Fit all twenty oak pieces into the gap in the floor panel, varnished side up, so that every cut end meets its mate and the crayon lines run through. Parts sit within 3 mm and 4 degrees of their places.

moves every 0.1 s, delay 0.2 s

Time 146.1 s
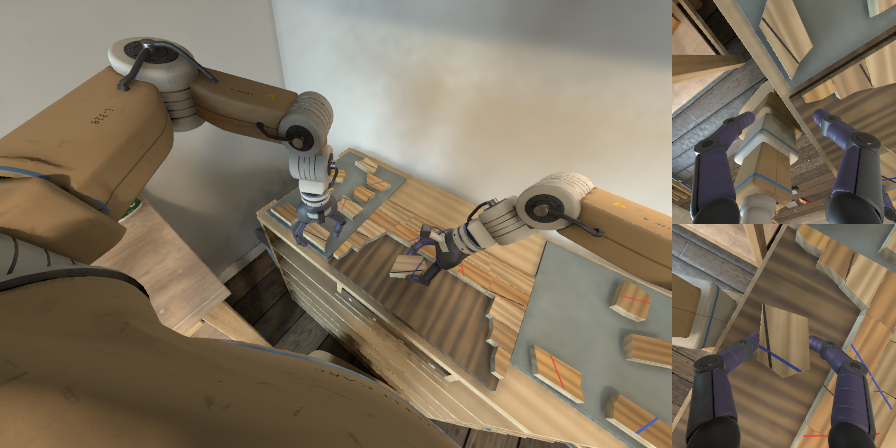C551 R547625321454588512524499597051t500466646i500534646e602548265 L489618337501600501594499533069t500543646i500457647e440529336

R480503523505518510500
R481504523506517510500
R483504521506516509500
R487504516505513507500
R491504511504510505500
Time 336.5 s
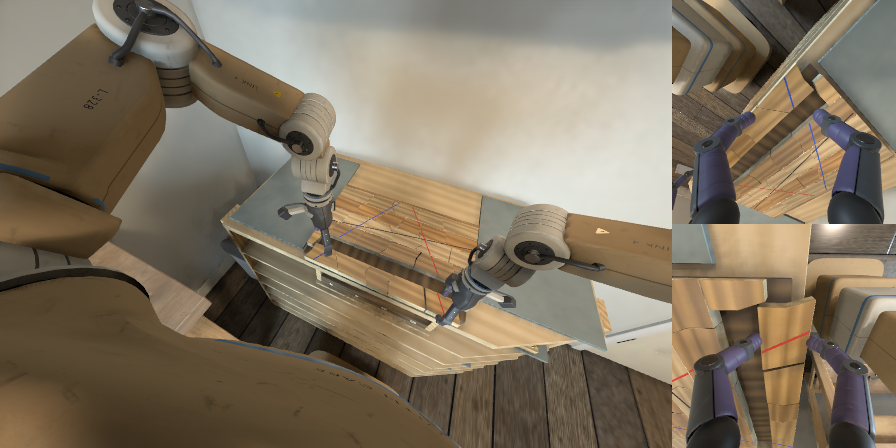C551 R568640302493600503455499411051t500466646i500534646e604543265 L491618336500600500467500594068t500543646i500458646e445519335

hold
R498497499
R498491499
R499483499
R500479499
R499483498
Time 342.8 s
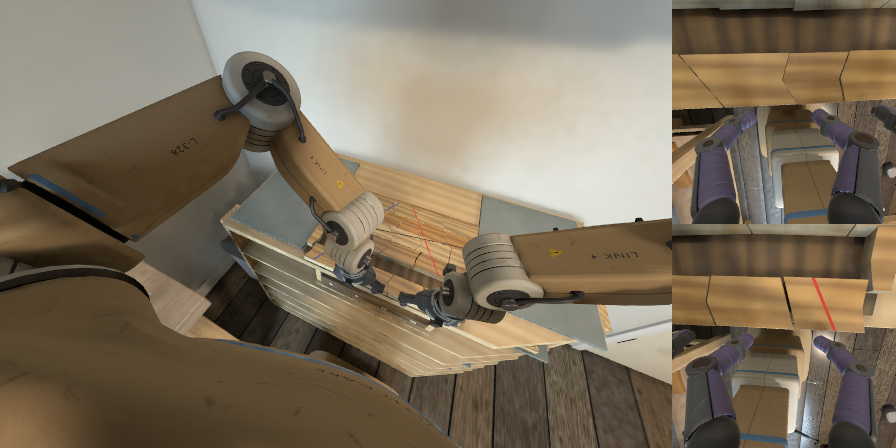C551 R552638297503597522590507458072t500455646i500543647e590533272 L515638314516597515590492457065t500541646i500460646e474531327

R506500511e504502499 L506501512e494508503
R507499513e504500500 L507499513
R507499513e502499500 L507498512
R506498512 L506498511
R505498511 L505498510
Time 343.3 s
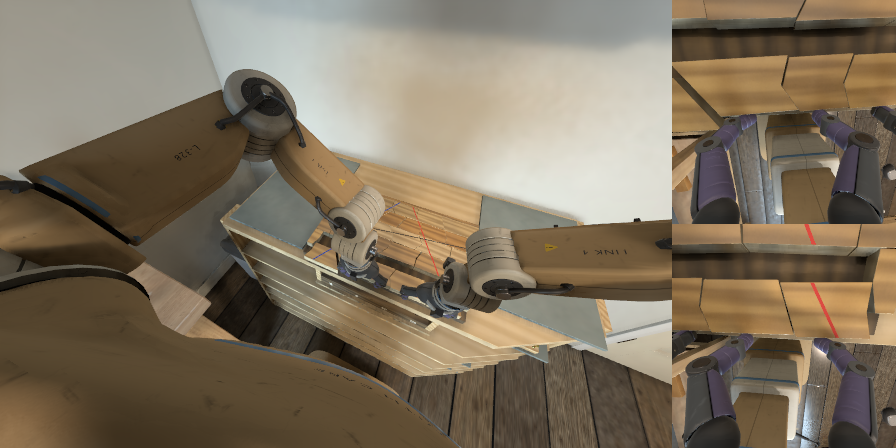C551 R555640303503597522590507458072t500455646i500543647e591535272 L518641320516597515590492457065t500541646i500459646e472536329

R503499508 L504499508
R502499506 L503499506
R501498503 L501499503
R501498502 L501499502
L500499501
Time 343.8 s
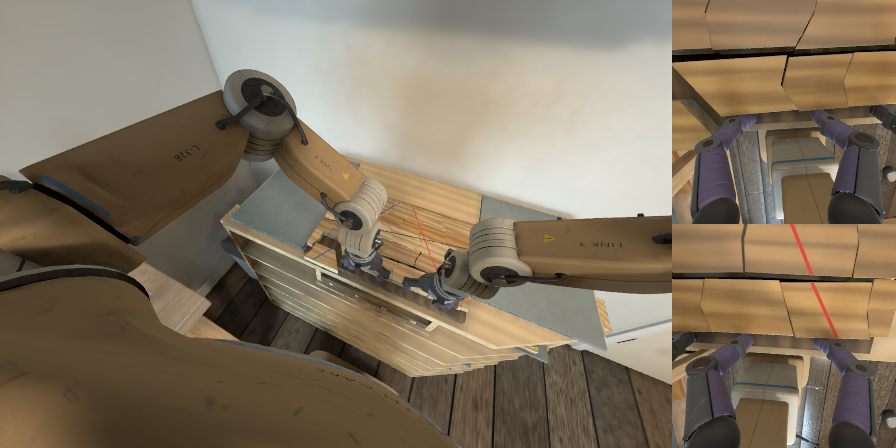C551 R557641308503597522590507458072t500455646i500543647e591535272 L520641325516597515590492457065t500541646i500459646e472536329

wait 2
Li500499501
L500498500
R499499500 L500498501
Re505508498 L501499501
R500499500 L500499501
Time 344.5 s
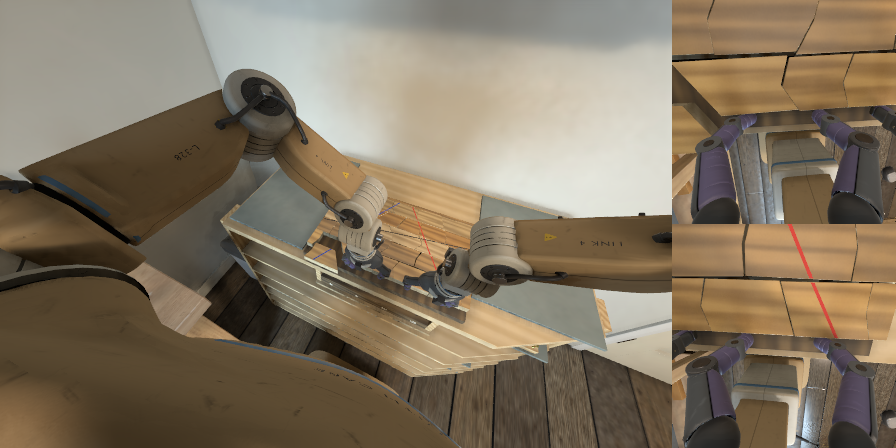C551 R557640308503597523590507458072t500455646i500543647e591535272 L521641326516597515590492457066t500541646i500459647e472536329

R501499499500501500500 L500499500
hold
hold
R499497498 L499498499t500494500i500506500
R499495497 L499496497t500488500i500512500
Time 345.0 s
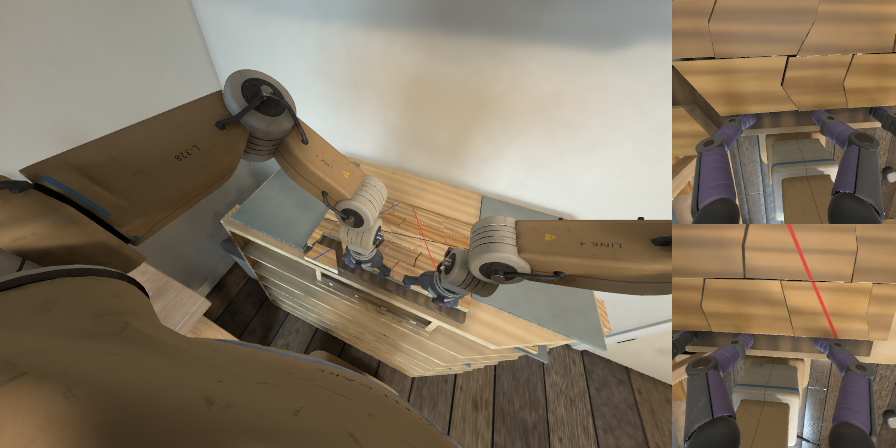C551 R557641309503597522590507457072t500455646i500544647e592537271 L521641326516597515590492457066t500541646i500459647e472536329

R499491496 L497490496t500488500
R500486494500502501500 L493485495t500488500i500512500
R505481491498505501500 L484482496498500502500t500488500i500513500
R511478488497509500500 L474480498497501504500t500497500i500505499
R518479486496515501500 L462483503495501505500t500492498i500513496
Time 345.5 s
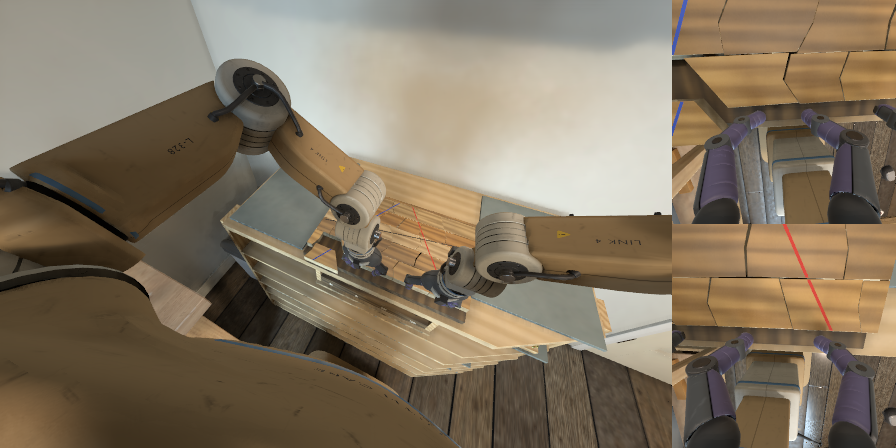C551 R557636307502597522589508455072t500455646i500544647e593535271 L519637325516597515590492457038t500527646i500472647e470533329

R524481484494519502500 L454487507494500507500t500497499i500504499
R529482483493522502500 L452490508493500508500t500491498i500512497
R533481482493524502500 L454491507493501507500t500500501i500499502e462497508
R534482481494524503500 L462495505495501506500t500496499i500506499e469502506
R533483482494523504500 L472498503496500505500t500503501i500496502
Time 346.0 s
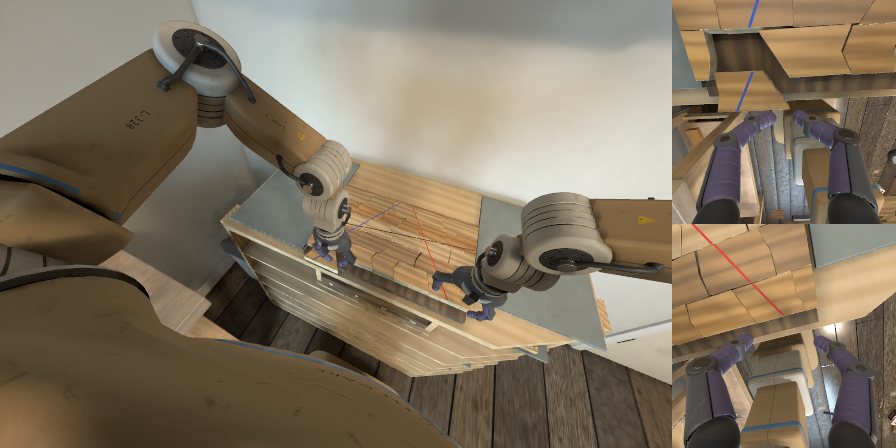C551 R570626299505599512570505428072t500455646i500544647e602527265 L497629328506600505590497456015t500517645i500485645e455525334

R529486483495520504500 L484500502t500502501
R524488485496517503500 L493502501
R517491489497512502500 L498501500500500501500
R511494493498507502500 L499500499
R505497497499504501500 L499500499
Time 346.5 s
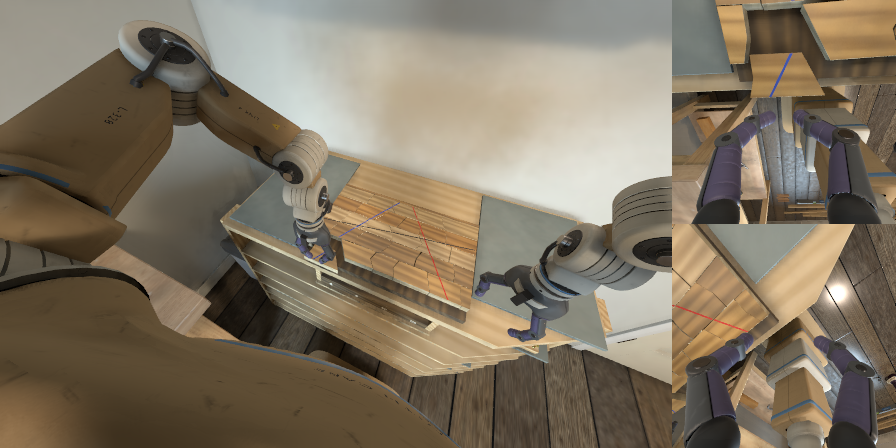C551 R586618291501600502538501408072t500455646i500544647e616523254 L486629330501600500590500456020t500519646i500482647e444526336

hold
hold
hold
hold
hold
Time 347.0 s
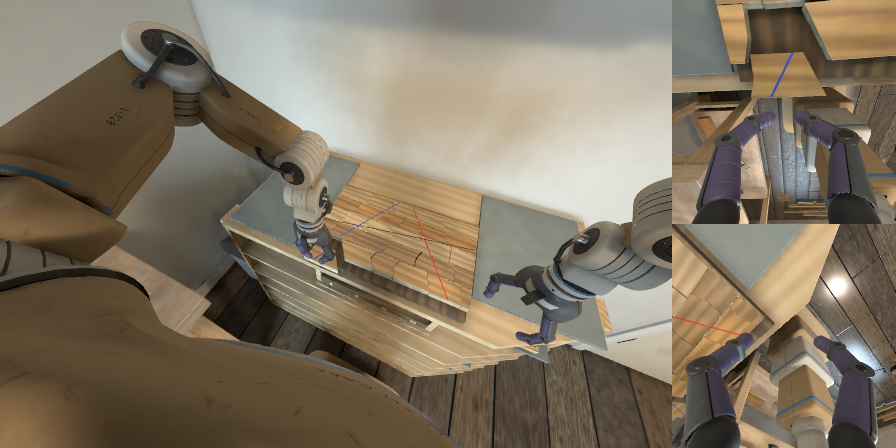C551 R588618290500600501533501406072t500455646i500544647e618522251 L486630330500600500590500456020t500519646i500482647e444526336

L500502499
L500506498
L500510497
L500514497500500499500e499515502
L500515498e497521502
L500515498
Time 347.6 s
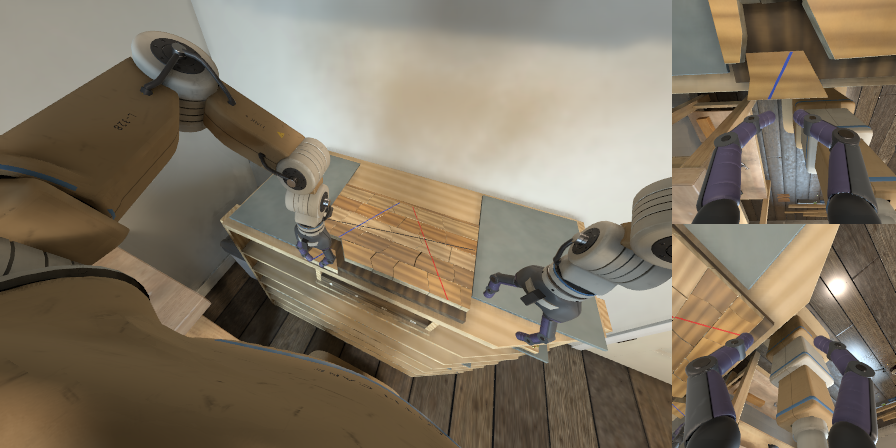C551 R588618290500600501533501406072t500455646i500544647e618523252 L486633329500600500590500456020t500519646i500482647e445528336

L500512501
L502509504
L504504508
L505501510
L506499512
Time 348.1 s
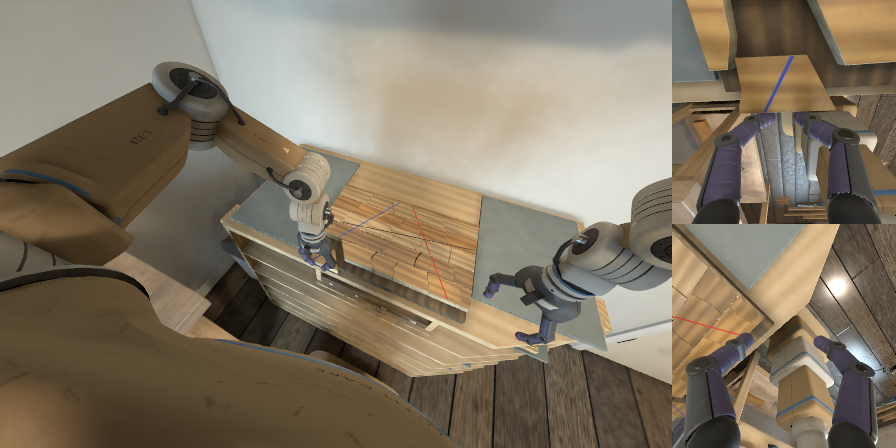C551 R588618290500600501533501406072t500455646i500544647e618523252 L487641330501600500590499456020t500519646i500482647e446536337

L506499512
L507498511
L506498509
L504499507
L503499506
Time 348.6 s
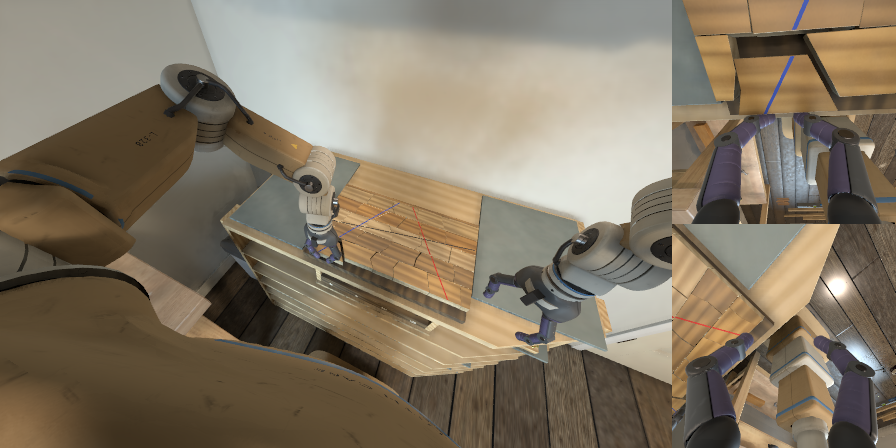C551 R588618290500600501533501406072t500455646i500544647e618523252 L491641337501600500590499456020t500519646i500482647e448537336

L501499504
L500499502
hold
hold
hold
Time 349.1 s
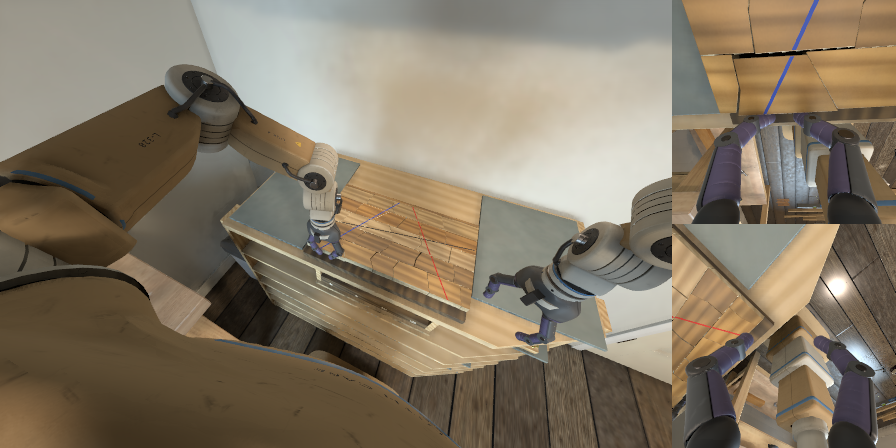C551 R588618290500600501533501406072t500455646i500544647e618523252 L492641340501600500590499456020t500519646i500482647e449537336

L500498500
L500498502
L500498502
L500499501
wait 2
L499497499t500505500i500493500
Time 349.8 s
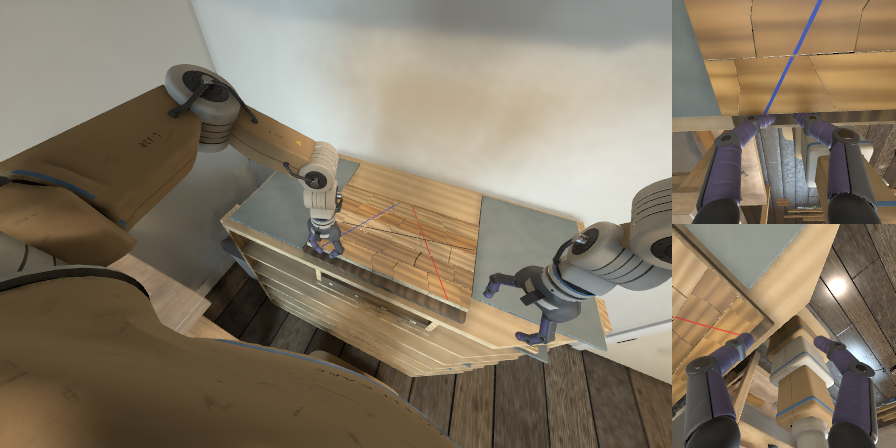C551 R588618290500600501533501406072t500455646i500544647e618523252 L492641341501600500590499456020t500519646i500482647e450537336

L498494497t500520499i500479499
L497489496500498500500t500529498i500470498
L497483495500496500500t500521499i500480499
R499498498 L497476492500489500500t500507500i500492500
L497471491500481500500t500498501
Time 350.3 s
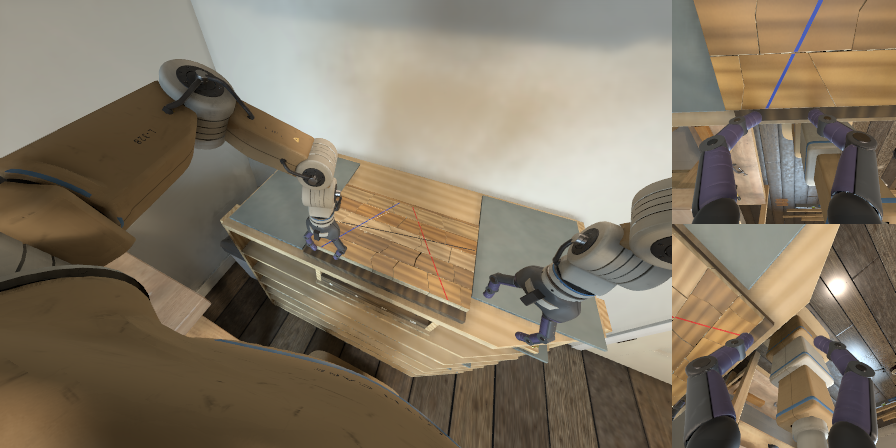C551 R588618290500600500533501406072t500455646i500544647e618523251 L491638340501600500591499458064t500542645i500461646e449535336

L498471492499473500500
L499470494499466500500
L499474495499466501500
L499477496499469501500
L500484497500477501500
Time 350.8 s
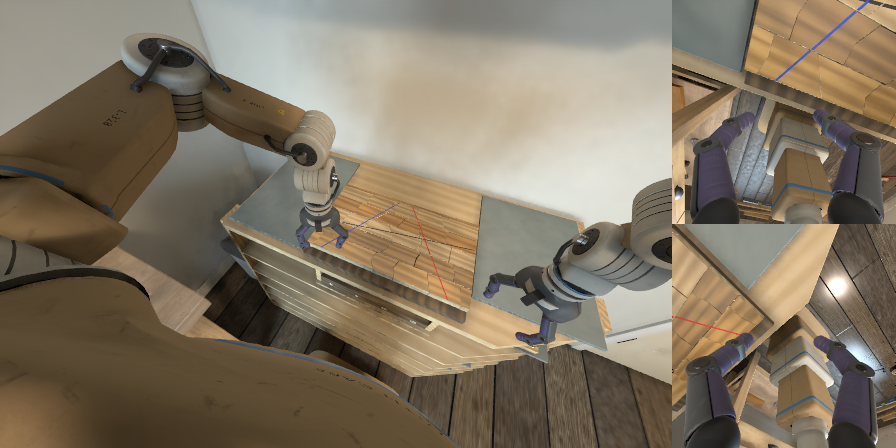C551 R588618290500600501533501406072t500455646i500544647e618523251 L490623337501600501600499502069t500543646i500457646e444528336

L500490497500486501500
L500494498500493500500
hold
hold
hold
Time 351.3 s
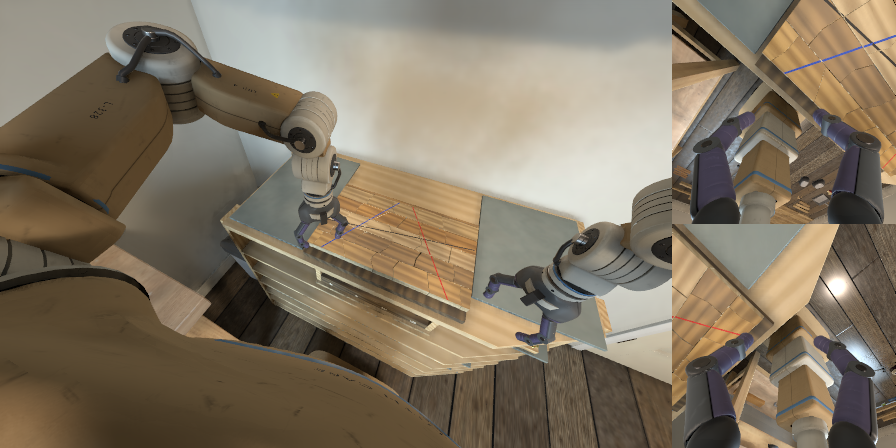C551 R588618290500600501533501406072t500455646i500544647e618523251 L491617336501600501594499533068t500543646i500458646e442525336

hold
hold
hold
hold
hold
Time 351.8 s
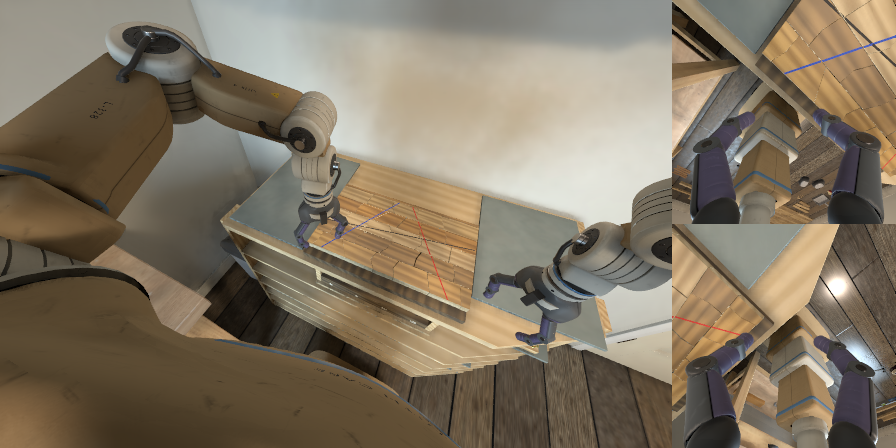C551 R588618290500600501533501406072t500455646i500544647e618523251 L491617336501600501594499533068t500543646i500458646e442525336

hold
hold
hold
hold
hold
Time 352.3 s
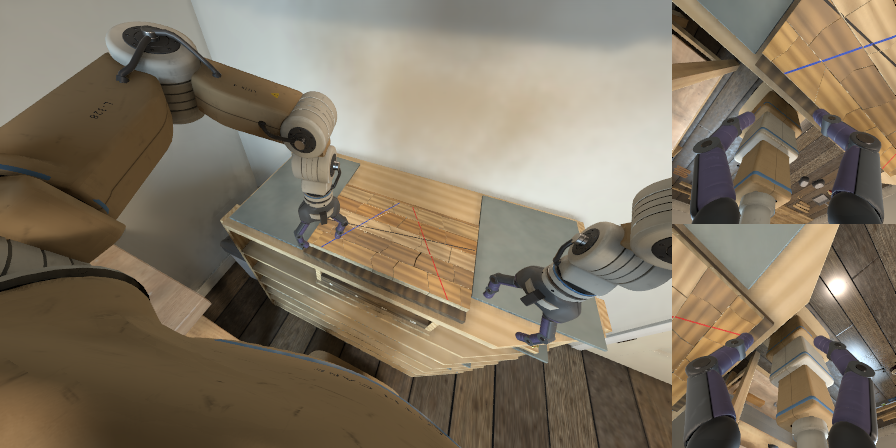C551 R588618290500600501533501406072t500455646i500544647e618523251 L491617335501600501594499533068t500543646i500458646e442525336

done
